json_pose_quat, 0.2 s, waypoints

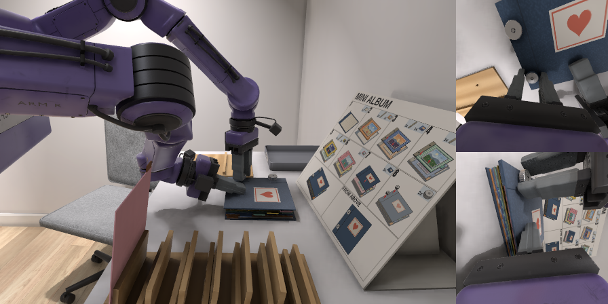R 543 65 42, 93 -9 -37, 37 -4 93, 0. L 575 147 47, -1 0 -100, -72 -69 0, 32. Base. Camera 342 -581 348, 25 92 -30, 97 -26 0
{"right": {"position": [0.543, 0.065, 0.042], "rotation": [0.416, 0.611, 0.556, 0.379], "gripper": 0.000}, "left": {"position": [0.575, 0.147, 0.047], "rotation": [0.001, -0.919, 0.394, 0.003], "gripper": 0.032}, "base": [0.000, 0.000, 0.000]}

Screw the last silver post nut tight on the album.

{"right": {"position": [0.543, 0.066, 0.042], "rotation": [0.414, 0.610, 0.559, 0.379]}, "left": {"position": [0.575, 0.146, 0.046], "rotation": [0.001, -0.918, 0.396, 0.003], "gripper": 0.019}, "base": [0.000, 0.000, 0.001]}
